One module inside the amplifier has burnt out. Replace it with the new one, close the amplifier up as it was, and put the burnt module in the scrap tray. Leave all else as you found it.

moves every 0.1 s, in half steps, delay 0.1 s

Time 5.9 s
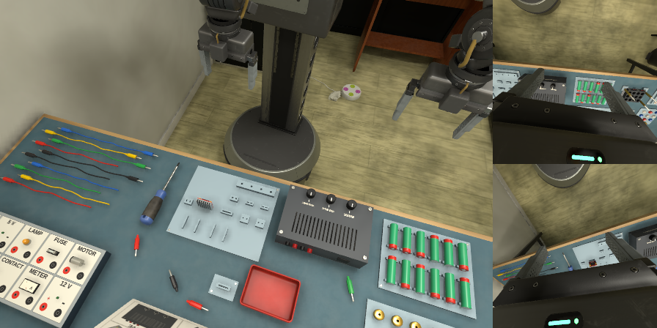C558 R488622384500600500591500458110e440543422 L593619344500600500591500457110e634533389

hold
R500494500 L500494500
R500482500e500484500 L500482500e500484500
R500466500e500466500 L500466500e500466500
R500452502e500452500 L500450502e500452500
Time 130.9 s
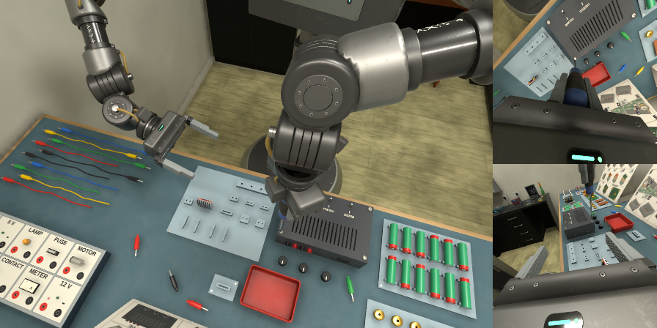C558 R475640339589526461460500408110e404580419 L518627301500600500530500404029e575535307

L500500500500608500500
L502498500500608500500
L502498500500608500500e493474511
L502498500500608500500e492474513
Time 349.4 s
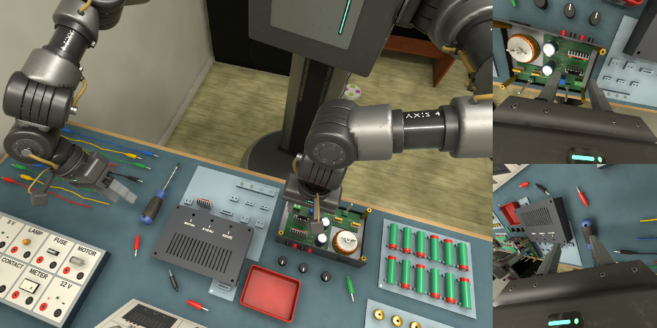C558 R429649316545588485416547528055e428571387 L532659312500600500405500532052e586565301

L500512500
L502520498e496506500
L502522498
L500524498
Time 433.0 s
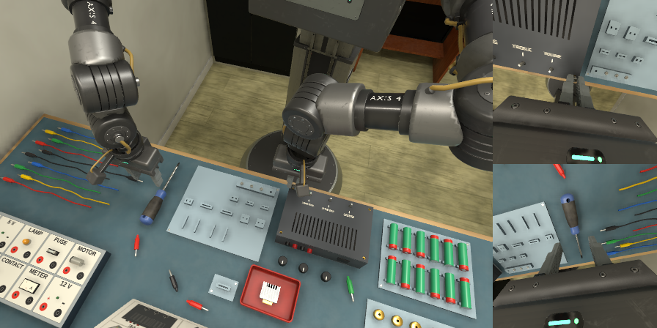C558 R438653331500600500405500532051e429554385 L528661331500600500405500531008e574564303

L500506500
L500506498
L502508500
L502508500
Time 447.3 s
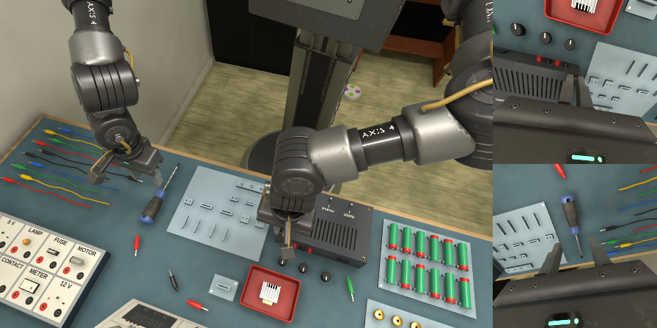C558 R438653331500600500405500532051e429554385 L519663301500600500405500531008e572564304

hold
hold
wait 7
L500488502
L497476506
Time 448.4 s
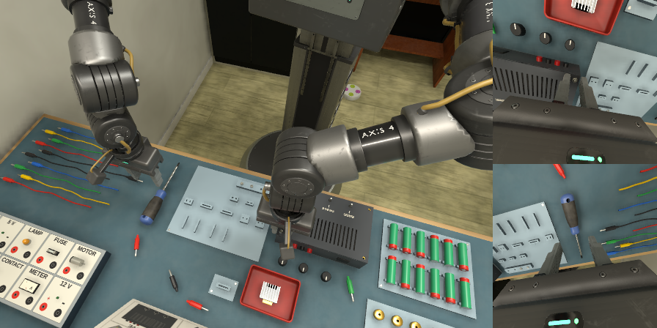C558 R438653331500600500405500532051e429554385 L519663301500600500405500531019e572564303

L489476523
L483486540
L475496555
L469502559
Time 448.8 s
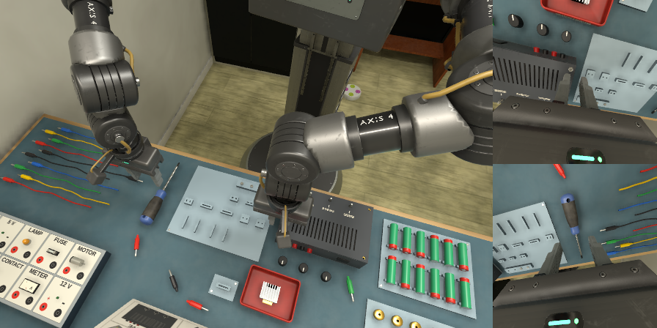C558 R438653331500600500405500532051e429554385 L516659307500600500405500531019e571562304

L468506563
L471508561
L470506563
L469504561e457502519
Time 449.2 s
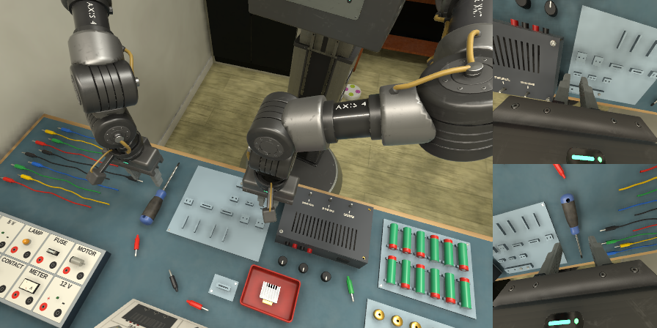C558 R438653331500600500405500532051e429554385 L511660319500600500405500531019e564564306

L468504563
L469506561
L471508557
L474514551
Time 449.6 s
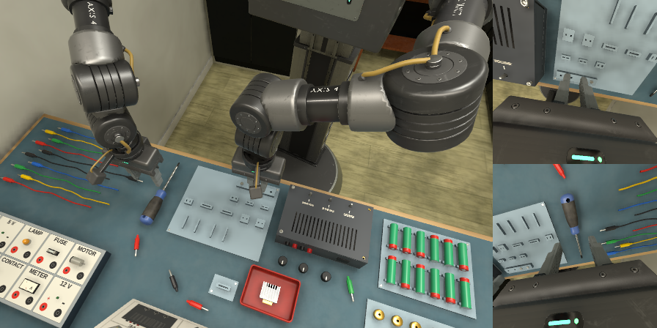C558 R438653331500600500405500532051e429555385 L504661331500600500405500531019e556565311

L483528538
L489542525
L497546510
L498544502
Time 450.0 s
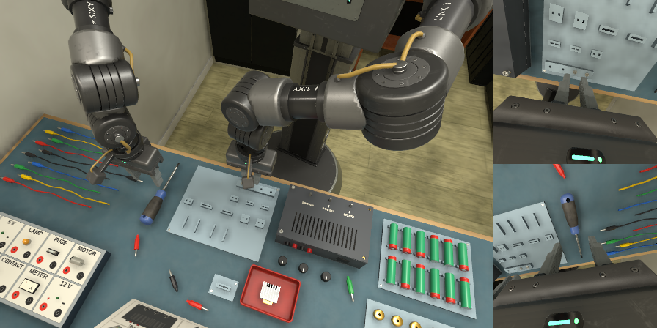C558 R438653331500600500405500532051e429555385 L501667338500600500405500531019e550569314

L500534498
L500526500
L500514502
hold
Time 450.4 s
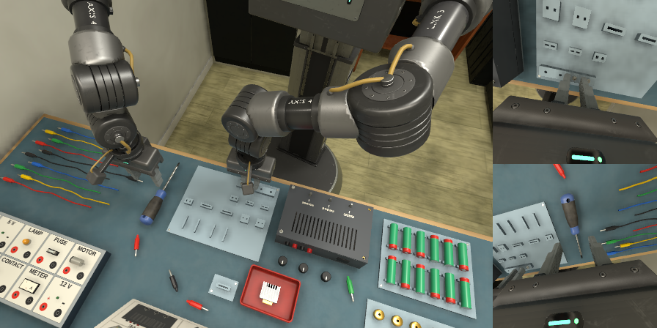C558 R438653331500600500405500532051e429555385 L501674338500600500405500531019e549575315

L500500500
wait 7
L500502500
L500506500
L502508502
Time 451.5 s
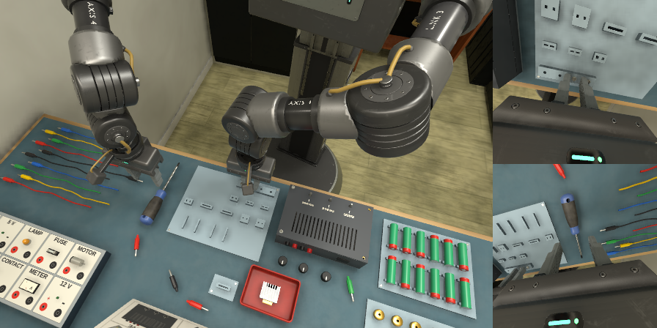C558 R438653331500600500405500532051e429555385 L501674338500600500405500531019e549576316

L504508502
L504508500
hold
hold
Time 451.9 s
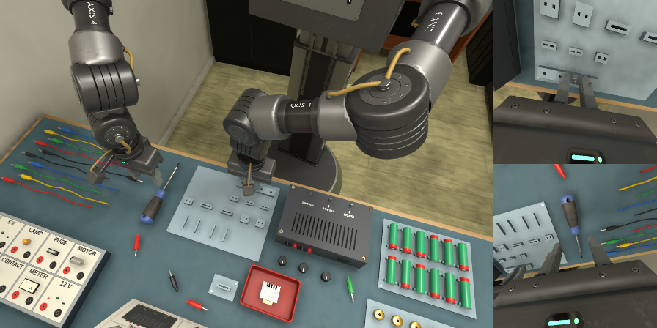C558 R438653331500600500405500532051e429555385 L502676338500600500405500531019e549577316

L500504500
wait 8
L500502500500500500496
hold
hold
L500504500500500500496
hold
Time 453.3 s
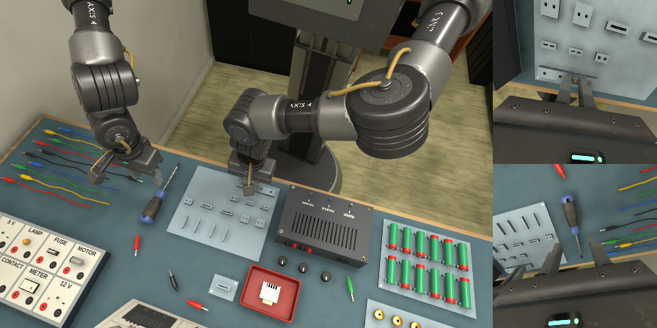C558 R438653331500600500405500532051e429555385 L501676338500600500405500531015e549577316

L500502500500500500497
hold
hold
hold
L500502500500500500497
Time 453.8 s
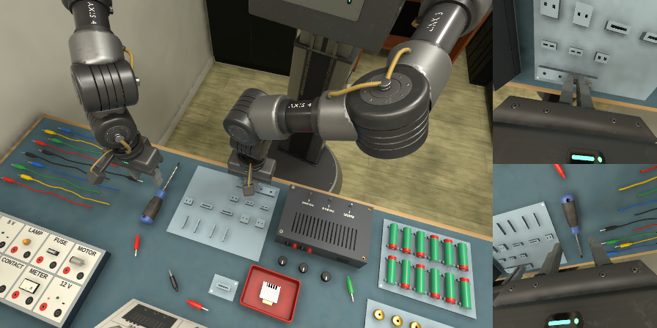C558 R438653331500600500405500532051e429555385 L502676338500600500405500531008e549577316

hold
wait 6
L502492500
L502478500
L502458502
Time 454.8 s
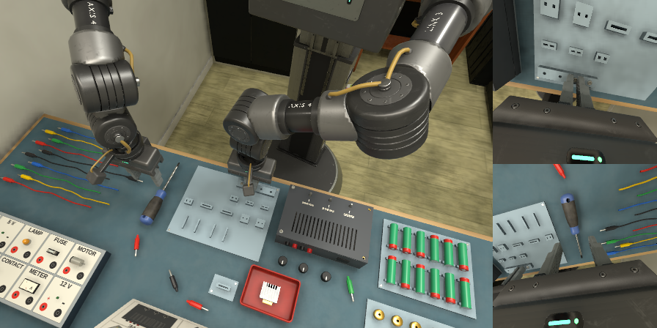C558 R438653331500600500405500532051e429555385 L502676338500600500405500531008e549577316

L502448502
L500442502
L500442500e500454496
L500444498
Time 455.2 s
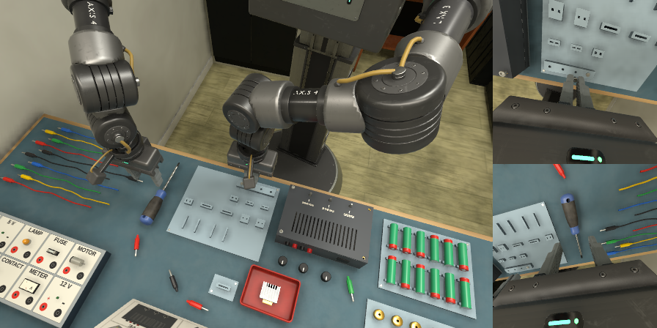C558 R438653331500600500405500532051e429555385 L502666338500600500405500531008e550570314

L504448497
L516462488
L529476479
L540488471
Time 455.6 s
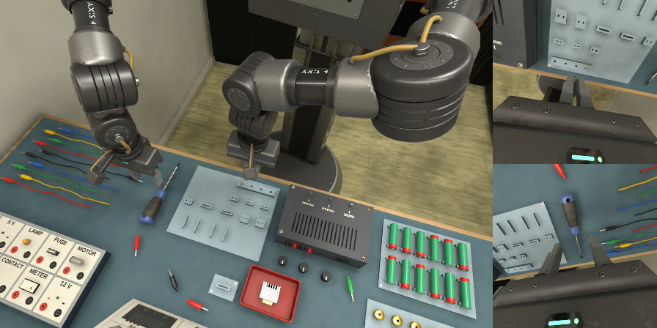C558 R438653331500600500405500532051e429554385 L503656337500600500405500531008e552562313

L546494467
L547498463
L543502461
L541502461
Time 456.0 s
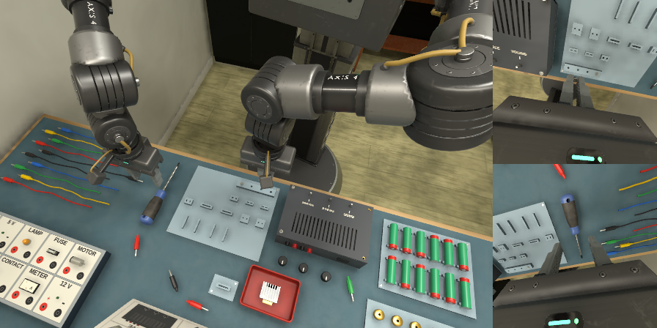C558 R438653331500600500405500532051e429554385 L510655332500600500405500531008e561561308

L543502463
L543500465
L543498465
L543498465e546488487
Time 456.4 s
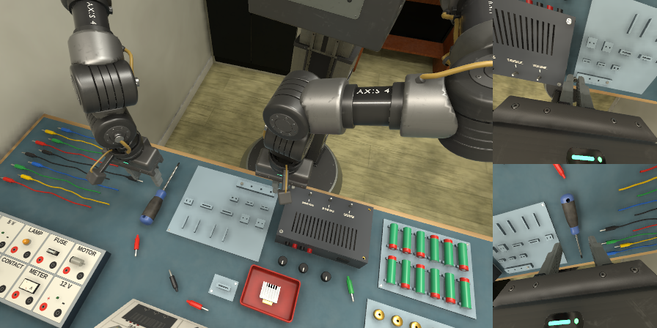C558 R438653331500600500405500532051e429554385 L518655324500600500405500531008e571561304

L547500463
L546502465
L547502463
L547504463
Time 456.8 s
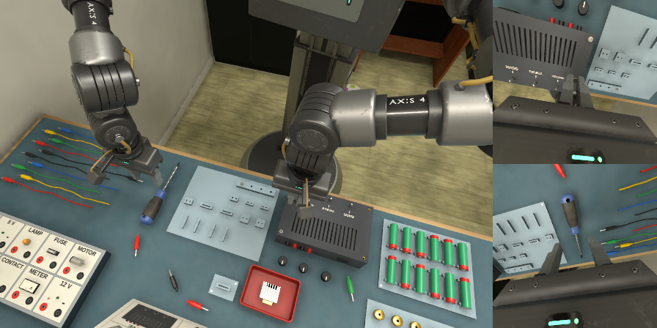C558 R438653331500600500405500532051e429555386 L528655316500600500405500531008e580559301

L547504463
L545502463
L545500463
L547500463
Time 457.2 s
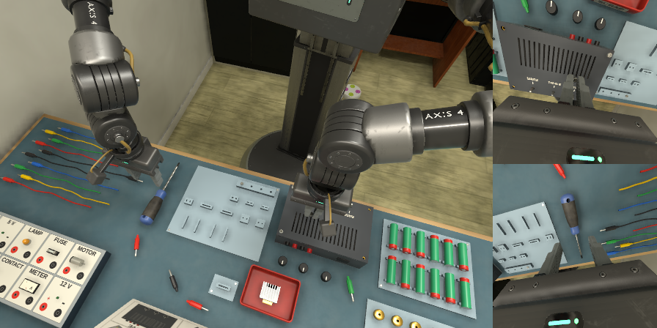C558 R438653331500600500405500532051e429555386 L536656310500600500405500531008e590559299

L548502468
L548502468
L546502465e540492501
L546500465
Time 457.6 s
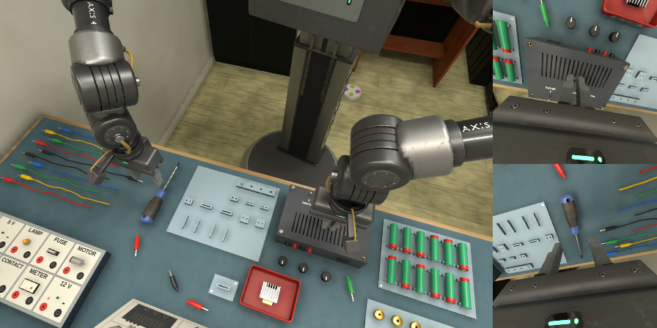C558 R438653331500600500405500532051e429555386 L546656302500600500405500531008e600559299

L544500465
L546500465
L546500465
L548500466
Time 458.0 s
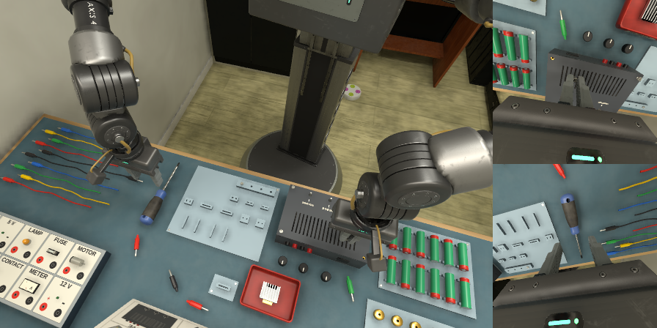C558 R438653331500600500405500532051e429555386 L554656295500600500405500531008e608558299

L544502465
L533512474
L520520484
R500500500 L509522493
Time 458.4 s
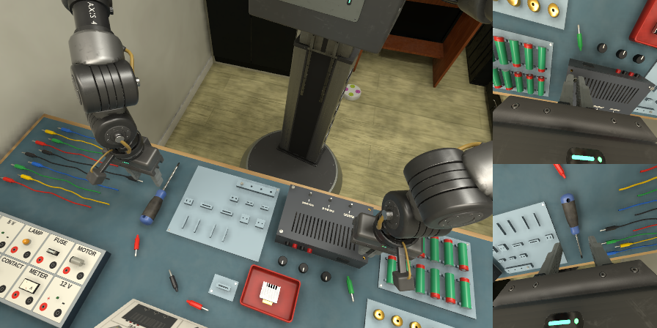C558 R438653331500600500405500532051e429555386 L563657288500600500405500531008e615559300

L500520498
L498512500
hold
hold
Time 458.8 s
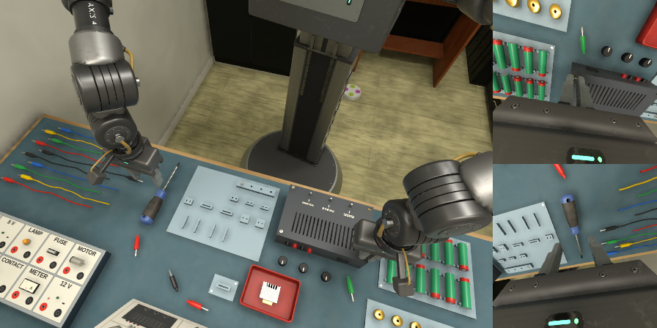C558 R438653331500600500405500532051e429555385 L564661287500600500405500531008e615561300

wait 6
L500500500
hold
L500502498
L500504500
L500506500
L500506502
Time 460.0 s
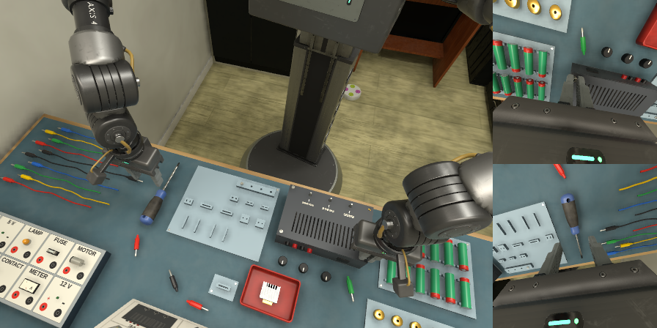C558 R438653331500600500405500532051e429555385 L564661287500600500405500531008e615561300

L500506500
L500506500
L500504500
hold
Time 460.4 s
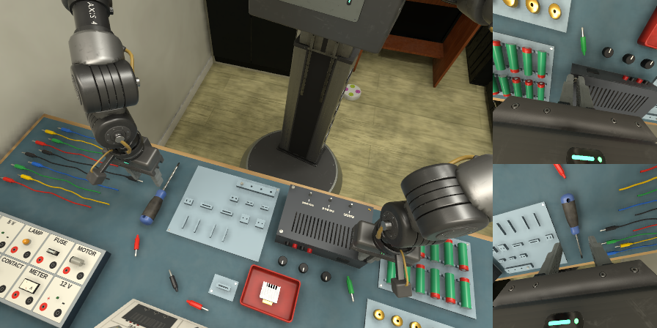C558 R438653331500600500405500532051e429555385 L564663287500600500405500531008e615562299

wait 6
L500500500500500500511
hold
hold
hold
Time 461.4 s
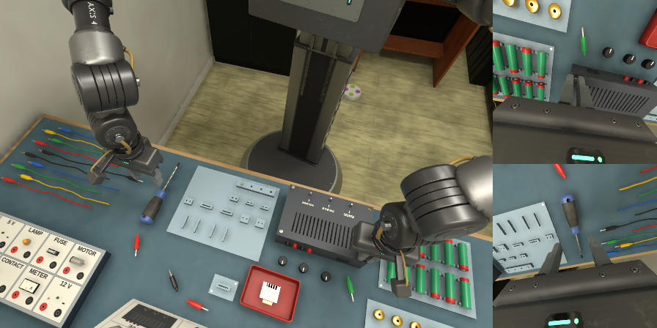C558 R438653331500600500405500532051e429555385 L564663287500600500405500531010e615562299

hold
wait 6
L502486500
L500472502
L488466513
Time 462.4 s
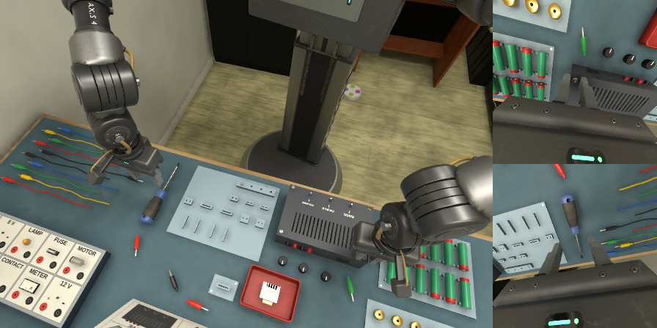C558 R438653331500600500405500532051e429555385 L564662287500600500405500531019e615562299

L473472525
L458484533e466486496
L449494536
L445500540
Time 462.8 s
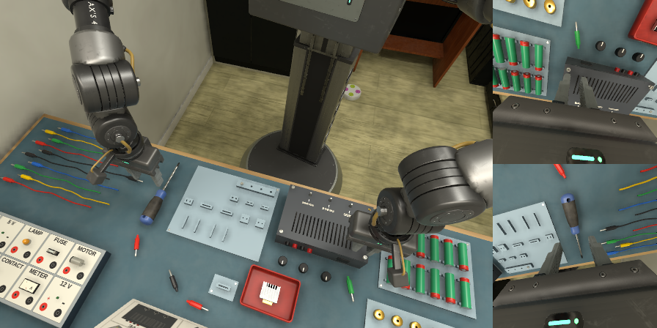C558 R438653331500600500405500532051e429555385 L560657290500600500405500531019e613559299

L445502542
L444500544
L444500546
L444498544
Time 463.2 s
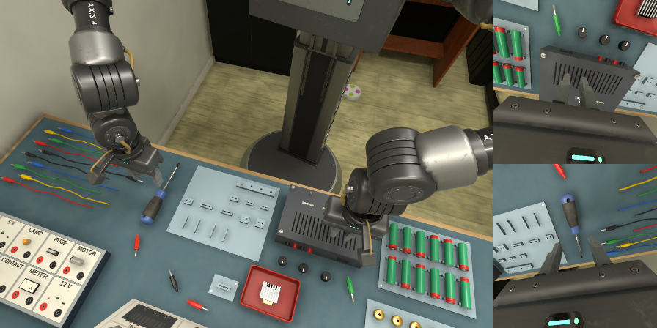C558 R438653331500600500405500532051e429555385 L549657299500600500405500531019e603559299

L442496543
L445496542
L447498542e443496505
L445498542
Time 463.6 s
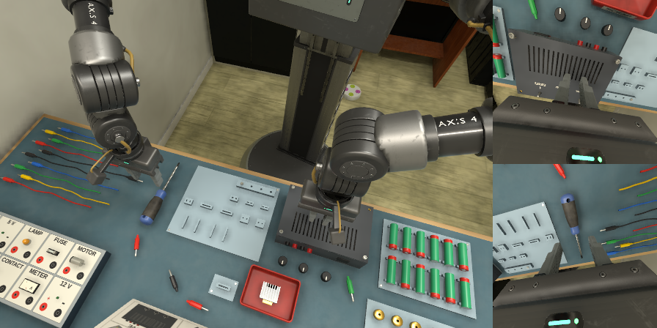C558 R438653331500600500405500532051e429555385 L540657306500600500405500531019e592560299

L445500540
L443502541
L442502543
L444500546
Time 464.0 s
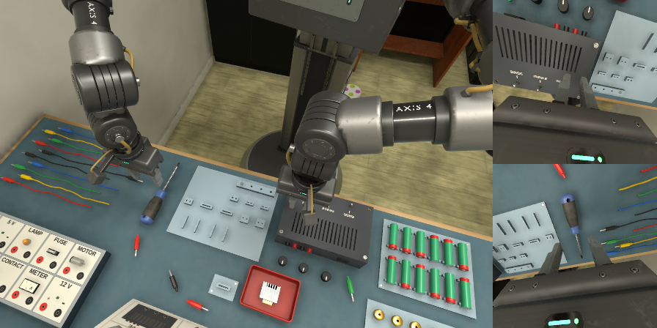C558 R438653331500600500405500532051e429555385 L528657316500600500405500531019e580560301

L446498546
L446498544
L447498540
L445500540
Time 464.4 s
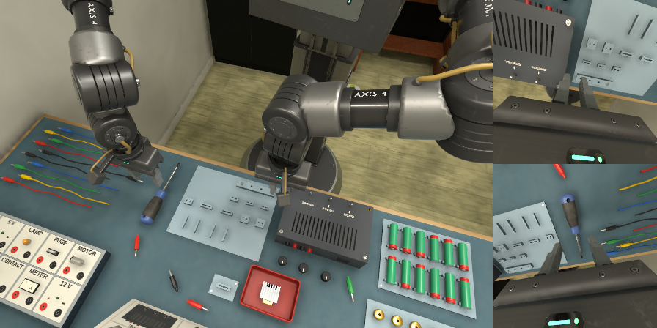C558 R438653331500600500405500532051e429555385 L517657325500600500405500531019e568562305

L445504542
L445512542e438506529
L447518540
L449524536
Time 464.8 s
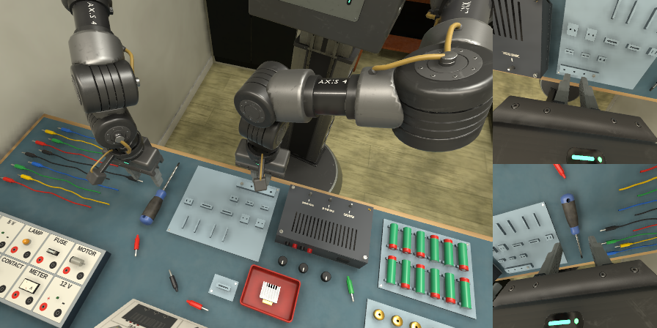C558 R438653331500600500405500532051e429555385 L506657333500600500405500531019e556563310

L454532533
L465542524
L478552515
L489552505
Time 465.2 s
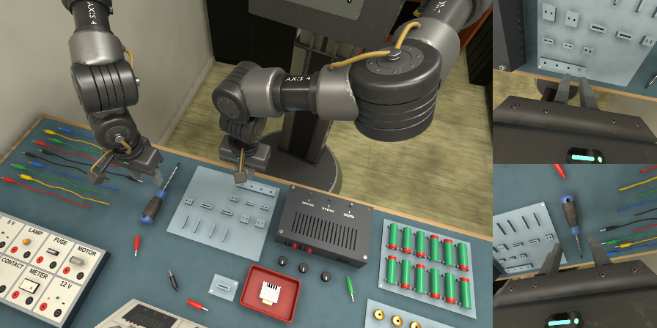C558 R438653331500600500405500532051e429554385 L497664339501600500405500531019e546568317

L496548500
L498538500
L498526500
L498514502
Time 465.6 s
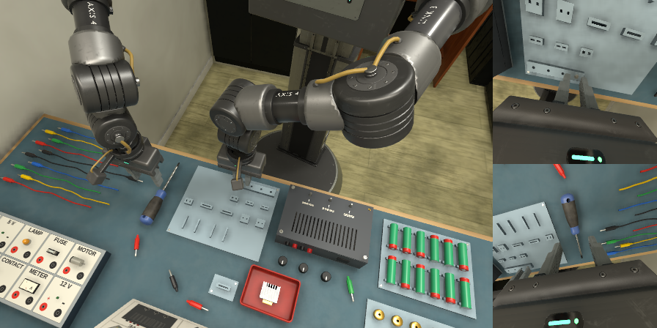C558 R438653331500600500405500532051e429554385 L495673340500600500405500531019e544575319

hold
hold
hold
hold
hold
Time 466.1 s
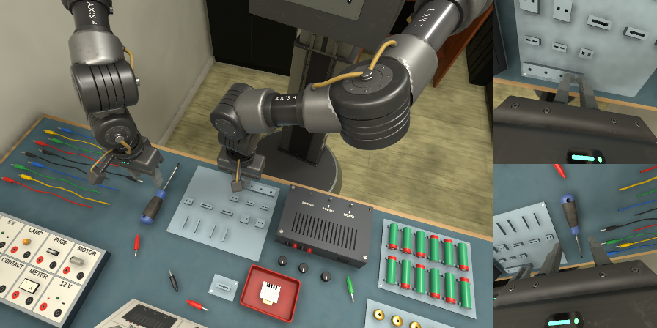C558 R438653331500600500405500532051e429554385 L495675340500600500405500531019e544576319

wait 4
L500502502
L498504502
L498506502
L498504500
hold
